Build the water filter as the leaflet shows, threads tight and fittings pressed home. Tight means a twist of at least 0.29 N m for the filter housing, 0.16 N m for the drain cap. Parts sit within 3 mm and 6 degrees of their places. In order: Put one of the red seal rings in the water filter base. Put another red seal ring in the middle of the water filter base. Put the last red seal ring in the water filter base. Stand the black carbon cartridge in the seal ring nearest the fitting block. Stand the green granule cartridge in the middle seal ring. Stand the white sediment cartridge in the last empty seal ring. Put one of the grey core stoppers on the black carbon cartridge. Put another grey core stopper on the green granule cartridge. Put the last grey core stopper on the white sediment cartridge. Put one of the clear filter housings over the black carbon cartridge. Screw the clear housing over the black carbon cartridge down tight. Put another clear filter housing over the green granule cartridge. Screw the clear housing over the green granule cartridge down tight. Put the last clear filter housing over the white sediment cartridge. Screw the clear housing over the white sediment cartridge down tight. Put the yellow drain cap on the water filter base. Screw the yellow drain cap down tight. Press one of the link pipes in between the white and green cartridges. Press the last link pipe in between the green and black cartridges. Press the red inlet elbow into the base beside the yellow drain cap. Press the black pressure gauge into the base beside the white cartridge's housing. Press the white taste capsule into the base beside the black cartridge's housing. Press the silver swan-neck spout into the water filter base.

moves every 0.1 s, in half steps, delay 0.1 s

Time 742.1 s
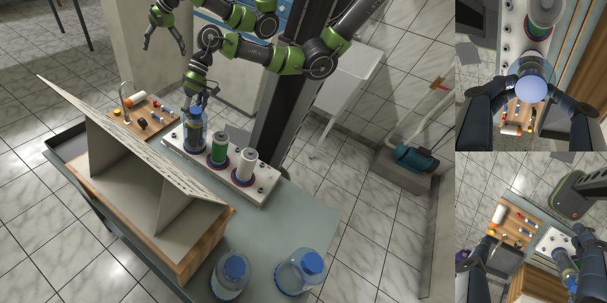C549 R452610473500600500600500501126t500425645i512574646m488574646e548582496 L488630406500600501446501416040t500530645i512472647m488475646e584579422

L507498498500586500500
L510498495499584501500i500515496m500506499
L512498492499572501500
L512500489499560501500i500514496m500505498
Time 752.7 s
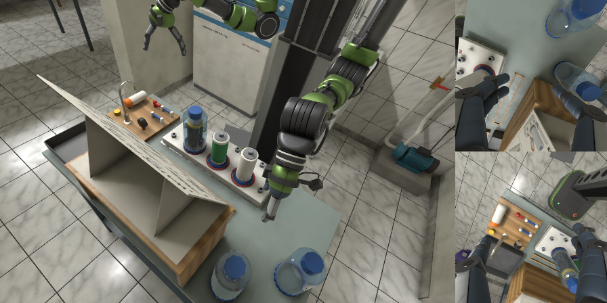C549 R452610473500600500600500501126t500425645i512574646m488574646e548582496 L541624316499600501472501404070t500544645i512458647m488457646e600581402

L441518393
L434518394
L431518397
L436520407499498501500
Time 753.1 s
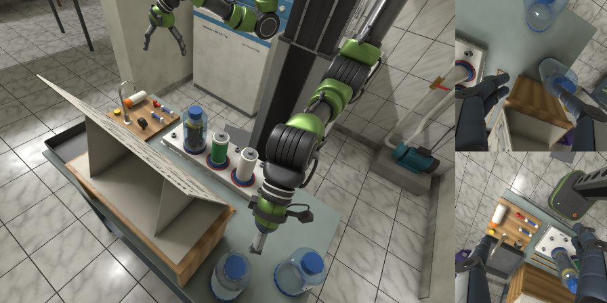C549 R452610473500600500600500501126t500425645i512574646m488574646e548582496 L532628299500600501473501404070t500544645i512458647m488457646e590574388

L443524419
L459530441
L475536462
L488542481
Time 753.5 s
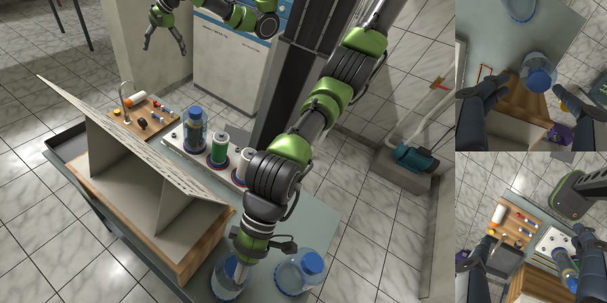C549 R452610473500600500600500501126t500425645i512574646m488574646e548582496 L524632287500600501473501404070t500544645i512458647m488457646e580562373

L495542490
L498536496
L499526499
L500516500
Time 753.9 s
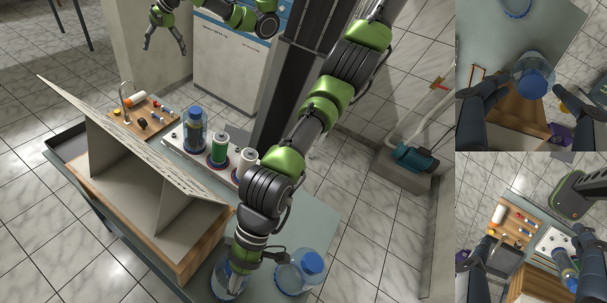C549 R452610473500600500600500501126t500425645i512574646m488574646e548582496 L522638285499600500473500404070t500544645i512458647m488457646e576557369

hold
hold
hold
hold
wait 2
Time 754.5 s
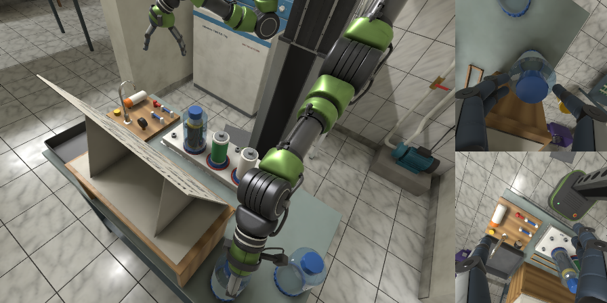C549 R452610473500600500600500501126t500425645i512574646m488574646e548582496 L522640284499600500473500404070t500544645i512458647m488457646e575555367

hold
L500496503
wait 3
L501498501
L501500499t500495500i500504500m500504500
Li500505500m500505500e491478486
Lt500495500i500505500m500505500
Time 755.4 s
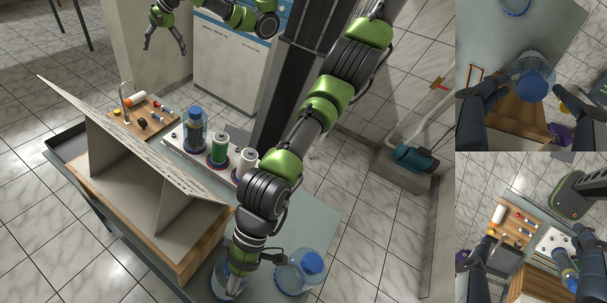C549 R452610473500600500600500501126t500425645i512574646m488574646e548582496 L522640284499600500473500404068t500543645i512458647m488457646e575555367

Lt500495500i500505500m500505500
Lt500495500i500505500m500505500
Lt500495500i500505500m500505500
Lt500495500i500505500m500505500
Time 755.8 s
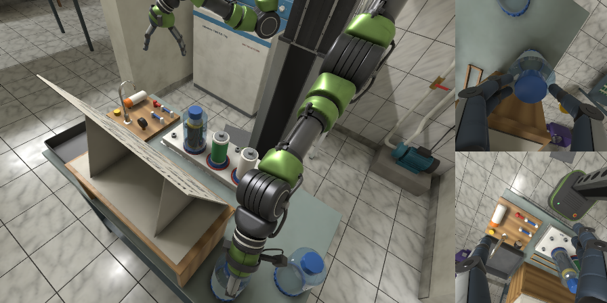C549 R452610473500600500600500501126t500425645i512574646m488574646e548581496 L522640284499600500473500404056t500536645i512464647m488463646e574553366

Lt500495500i500505500m500505500
Lt500495500i500505500m500505500
Lt500495500i500506500m500505500
Lt500501500i500501500m500505500
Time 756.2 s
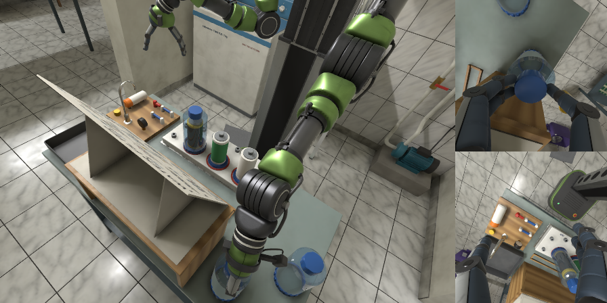C549 R452610473500600500600500501126t500425645i512574646m488574646e548581496 L522640284499600500473500404045t500531645i512470647m488469646e574553366

Lm500505500
Lt500495499i500505499m500503500
Lt500484496i500511497m500508498
Lt500476493i500517495m500514496
Lt500476492i500519495m500516495
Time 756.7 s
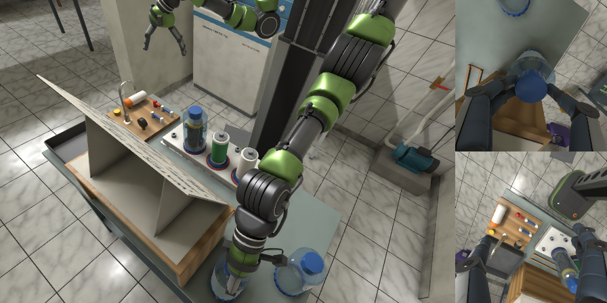C549 R452610473500600500600500501126t500425645i512574646m488574646e548581496 L522640284499600500473500404041t500530645i512471647m488472647e574553366

Lm500517495
Li500520494
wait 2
L503488503
L503476503
L506454503
